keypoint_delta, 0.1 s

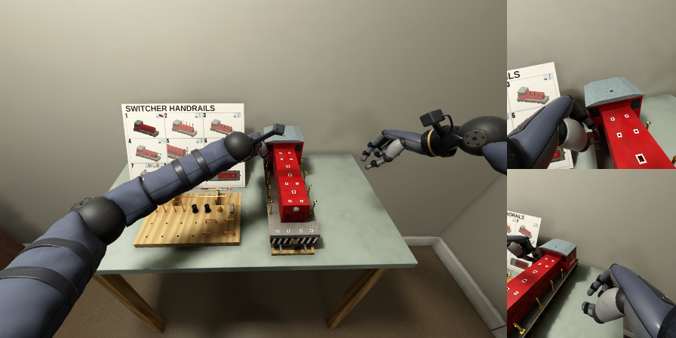R 310 362 452, -50 86 7, -2 -9 100, 4, tips 15 32 125, 16 60 125, 6 43 74, -10 40 66, -21 39 59. L 45 428 561, 45 86 25, 18 19 -97, 0, tips 15 -37 124, 17 -50 125, 7 -44 68, -10 -41 60, -21 -41 54. Base. Camera 1375, 0 65 76, 100 0 0

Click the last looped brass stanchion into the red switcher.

R500500500t500500499i500500500m500500499r500500500l500500500 L490503501513492498512493498t501493498i500501499m500500500r500501500l500500500 B500500500
